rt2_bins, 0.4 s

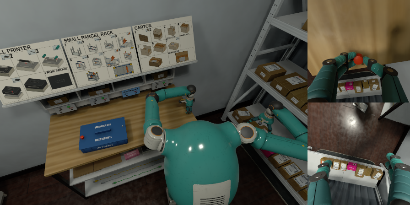R 199 -520 71, 0 0 -100, 87 50 0, 126, tips 0 -75 146, 12 74 147, -12 74 147. L 467 -76 18, -2 0 -100, 100 -5 -2, 14, tips 0 17 145, 12 -14 146, -12 -14 146. Base. Camera -365 265 1084, 67 -5 -74, -11 -99 -3

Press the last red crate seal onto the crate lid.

0 128 128 128 128 128 128 0 128 128 128 128 128 128 128 128 128 128 130 131 128 128 128 255 128 124 125 128 132 126 128 132 126 128 128 128
